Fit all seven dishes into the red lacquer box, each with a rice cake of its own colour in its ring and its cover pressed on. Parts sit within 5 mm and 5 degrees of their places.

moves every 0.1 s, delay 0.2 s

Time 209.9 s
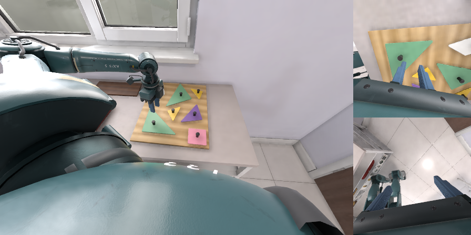C550 R613557217503600500575498434110e608536151 L480613356497600498543503590032e412542333 E540550

L543502504500506500500e538498522
L543501505501506499500
L543502504500507499500
L541503503500506500500
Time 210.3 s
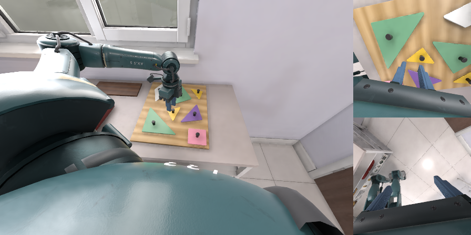C550 R613557217503600500575498434110e608536151 L499614357496600498552504585032e429542343 E540550

L537507503500505500500
L530510502500504500500
L523513502
L517515502501501499500
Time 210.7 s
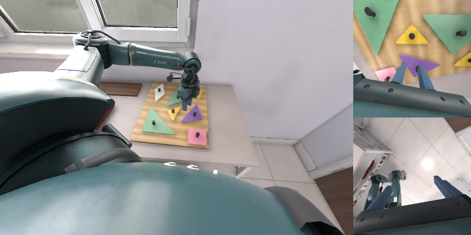C550 R613557217503600500575498434110e608536151 L516616359496600498559504580032e445544348 E540550

L511515501
L507512501
L504509501
L502506501
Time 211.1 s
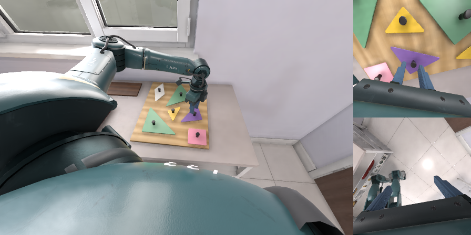C550 R613557217503600500575498434110e608536151 L522622359496600499561503580032e450546348 E540550

hold
hold
hold
L500501501
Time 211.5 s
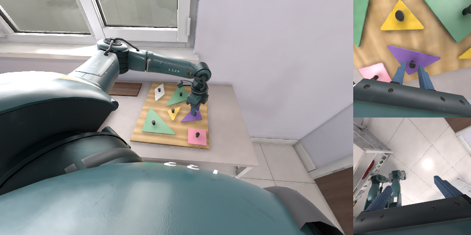C550 R613557217503600500575498434110e608536151 L524624360496600499560503580032e452548348 E540550

L501503500
L501507500
L500510500
L500512500
L500511499
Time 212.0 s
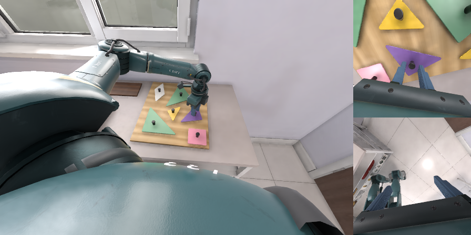C550 R613557217503600500575498434110e608536151 L524627360496600499560503580032e452549348 E540550

L500508499
L500504500
hold
L500501500
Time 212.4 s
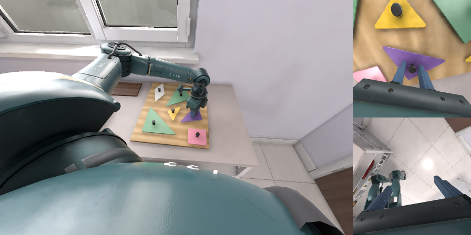C550 R613557217503600500575498434110e608536151 L524631360497600499560503580032e453550348 E540550

hold
hold
L500501500500500500468
hold
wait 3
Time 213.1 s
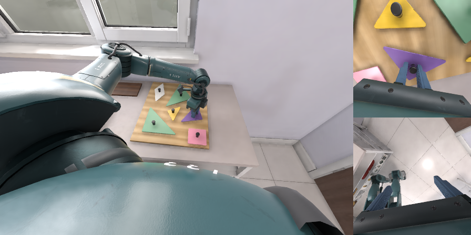C550 R613557217503600500575498434110e608536151 L524631360497600499561503580018e453550348 E540550

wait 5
L499498500
L499495500
L500490500
L500486500
L498483500
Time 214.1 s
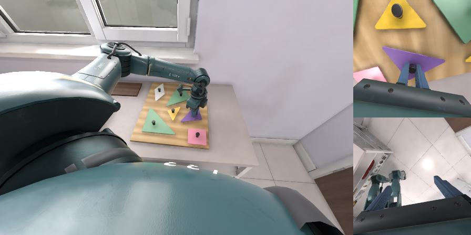C550 R613557217503600500575498434110e608536150 L524629359496600499561503580017e452550348 E540550

L494481499
L486483498500501500500
L478486497500502500500
L471490494499503500500
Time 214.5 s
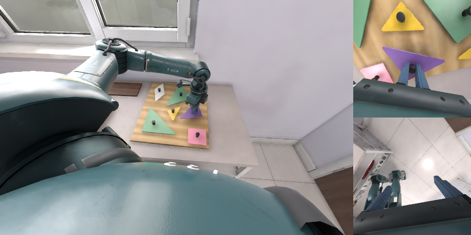C550 R613557217503600500575498434110e608536150 L523623359497600499561503580017e450547348 E540550

L464493491499503501500e465492492
L460496490500503501500e462492489
Re501502501 L461497490500503500500
L462497490500503500500
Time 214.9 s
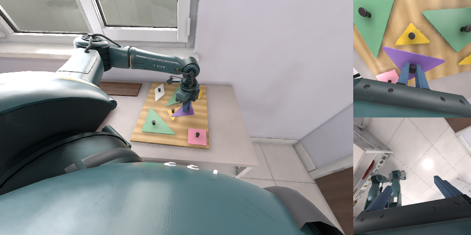C550 R613558217503600500575498434110e608535150 L508618356496600499564503577017e433544344 E540550

L461497491500503501500
L460498492499503501500
L459499492499503500500
L460499491500503500500
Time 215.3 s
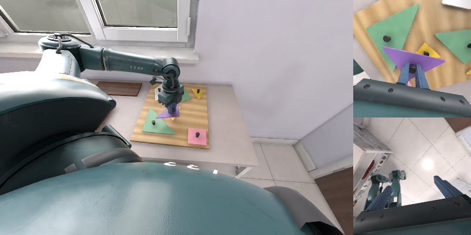C550 R613557217503600500575498434110e608536151 L490616352496600500568503574017e416542336 E540550

L461498491500503500500
L461498491500503501500
L460499491500503501500
L461499492500503500500
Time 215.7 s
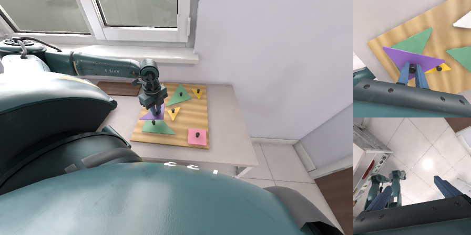C550 R613557217503600500575498434110e608536151 L473616348497600500571503570017e402541324 E540550

L462498492499503500500e476498466
Re500500500 L462499492499503500500e478499464
L461501492500502500500e480497462
L460501492500502501500e483495463
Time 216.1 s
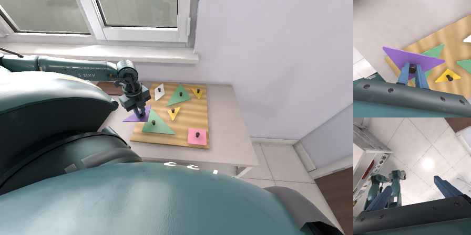C550 R613557217503600500575498434110e609536151 L456615344497600499574503567017e391539308 E540550

L461500492500503501500
L462499491500503500500
L461499489500503500500
L461500490500503501500e493495465
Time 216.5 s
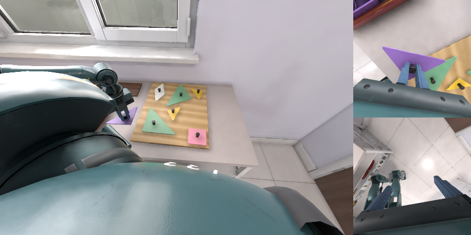C550 R613557217503600500575498434110e608536150 L441616341496600500576503564017e385537295 E540550

L460500492500503501500e495497466
L460500492500503500500
L460500491500503500500
L461500493500503500500
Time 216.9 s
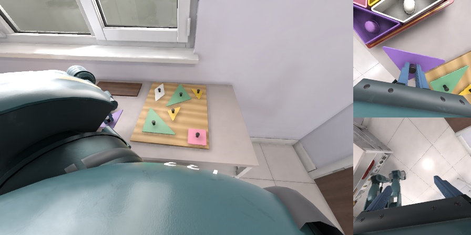C550 R613557217503600500575498434110e609536151 L421615336496600500580503560017e382534276 E540550

L460501493500503501500e500498477
Re499497499 L461501492500503501500e501500479
L463501492500503500500e502499483
Re501503501 L468502493e501500487
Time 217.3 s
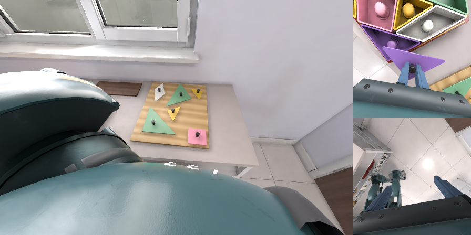C550 R613558217503600500575498434110e608536150 L403616333496600500583503556017e382533265 E540550

L475502494500501500500
L483505496500501501500
L490507498500501501500
L496507500
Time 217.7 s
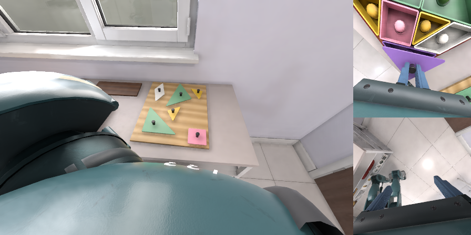C550 R613557217503600500575498434110e609536151 L390617330496600500584503554017e383533261 E540550

L498506500
L500504500
L500502499
hold
